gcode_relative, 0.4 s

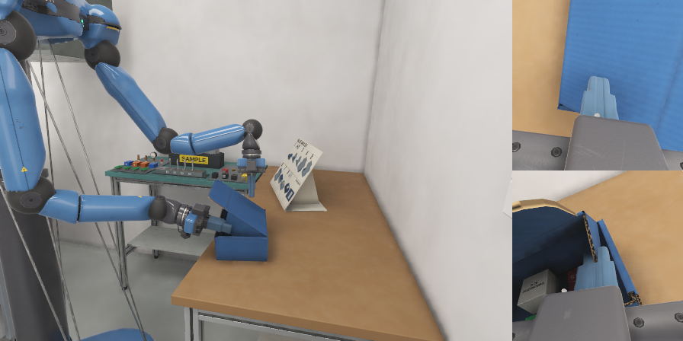R 552 -61 100, 97 -9 -21, -13 -97 -21, 2. L 618 89 159, 3 -28 -96, -100 -1 -2, 0. Base. Camera 636 -928 507, 0 97 -25, 100 1 3

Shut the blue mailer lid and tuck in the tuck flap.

T1 G91 G1 X0.0 Y0.0 Z0.0 A0.0 B0.0 C0.0 S3.4
T2 G91 G1 X-2.1 Y-7.6 Z-23.2 A1.1 B1.2 C-0.3 S1.9
